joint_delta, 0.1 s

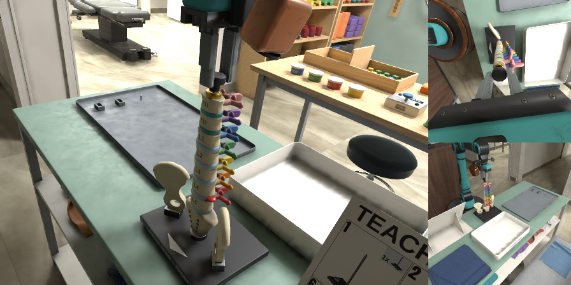R joints 10 -2 85 -1 96 71, 625 -103 1113, 0 -1 -100, 99 16 0, 30. Camera 337 -446 1268, 56 65 -52, 79 -60 10

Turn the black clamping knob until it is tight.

R500499500506503846494
